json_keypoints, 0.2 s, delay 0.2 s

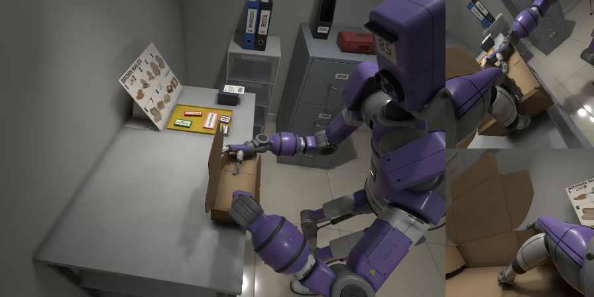R 558 -69 30, 37 84 -39, 82 -11 55, 84, tips 29 1 125, 21 99 125, 4 100 125, -13 100 122. L 478 162 59, 11 -1 -99, 3 100 0, 37, tips 15 -21 124, 21 -73 126, 4 -74 125, -13 -73 122. Base. Camera 519 595 805, 6 -70 -71, -99 -12 4
{"right": {"points": [512.7, -170.3, 76.3, 515.0, -63.3, 1.3, 600.4, -75.0, 58.7], "thumb": [28.7, 1.1, 124.6], "index": [20.9, 99.4, 125.2], "middle": [4.1, 99.8, 125.1], "ring": [-12.6, 99.9, 122.0]}, "left": {"points": [464.7, 162.6, 178.3, 478.5, 190.5, 58.9, 476.8, 133.1, 59.1], "thumb": [15.3, -20.7, 124.2], "index": [21.1, -72.6, 126.3], "middle": [4.0, -73.7, 125.5], "ring": [-12.9, -73.0, 121.8]}, "base": [0.0, 0.0, 0.000]}

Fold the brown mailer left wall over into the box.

{"right": {"points": [510.1, -168.3, 65.9, 506.4, -61.9, -14.3, 602.1, -73.3, 49.9], "thumb": [14.0, -17.0, 119.6], "index": [20.9, 99.7, 125.9], "middle": [4.1, 100.0, 125.0], "ring": [-12.5, 100.1, 121.9]}, "left": {"points": [458.6, 162.7, 170.4, 490.0, 192.0, 54.3, 488.2, 131.2, 54.4], "thumb": [15.3, -18.7, 124.2], "index": [21.2, -73.6, 125.3], "middle": [4.0, -75.9, 125.5], "ring": [-12.9, -76.0, 121.8]}, "base": [0.0, -0.1, 0.000]}
